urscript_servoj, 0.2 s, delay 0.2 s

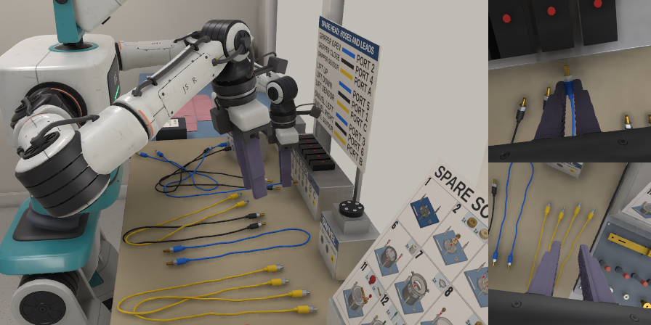R joints 119 75 -90 114 103 -101 27, 405 -349 1102, 19 5 -98, 25 -97 0, 27. L joints 94 11 -105 67 95 -76 56, 565 52 891, 8 0 -100, 0 -100 0, 12. Torso joints 368. Base. Camera 270 -1067 1497, 14 89 -43, 99 -15 1
servoj([2.0714, 1.3053, -1.5794, 1.9918, 1.7990, -1.7671, 0.4688]) # right
rq_move(201) # right
servoj([1.6350, 0.1896, -1.8328, 1.1701, 1.6589, -1.3234, 0.9738]) # left
rq_move(231) # left
set_torso([0.368])
set_base([0.000, 0.000, 0.0000])

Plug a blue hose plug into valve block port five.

servoj([1.6288, 0.1888, -1.8343, 1.1698, 1.6532, -1.3158, 0.9762]) # left
rq_move(254) # left
